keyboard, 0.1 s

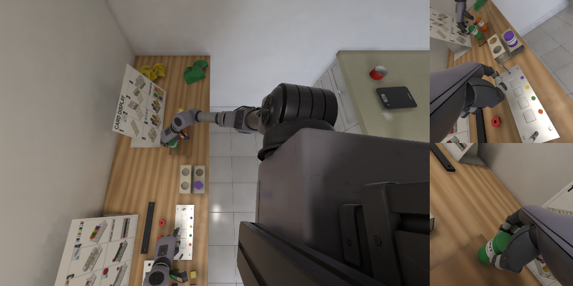R -248 887 317, 0 100 0, -94 0 -35, 35, tips 15 22 124, 23 72 125, 5 73 125, -12 41 58, -27 38 54. L -171 818 -184, 3 98 -21, 12 -21 -97, 0, tips 33 -78 95, 26 -110 121, 5 -40 64, -11 -37 59, -27 -36 54. Base. Camera 1854, 0 94 34, 100 0 0

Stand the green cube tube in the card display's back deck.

R> d2 r14 s6 x15 thumb 0 1 -1
